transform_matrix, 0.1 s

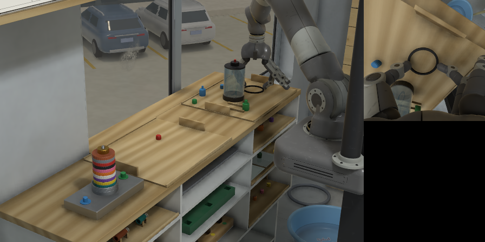R 521 -414 27, -1 0 -100, -91 -41 1, 62, tips 0 -44 168, 30 124 158, 0 42 171, -30 123 159. Base. Camera -487 1555 812, 52 -76 -39, -82 -57 1
matrix: 0.412 -0.911 -0.010 0.521 -0.911 -0.412 -0.003 -0.414 -0.001 0.010 -1.000 0.027; gripper: 0.062; thumb: 0.000 -0.044 0.168; index: 0.030 0.124 0.158; middle: 0.000 0.042 0.171; ring: -0.030 0.123 0.159
base: 0.000 0.000 0.000

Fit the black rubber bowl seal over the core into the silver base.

matrix: 0.412 -0.911 -0.010 0.521 -0.911 -0.412 -0.003 -0.414 -0.002 0.010 -1.000 0.025; index: 0.030 0.125 0.157; ring: -0.030 0.125 0.157
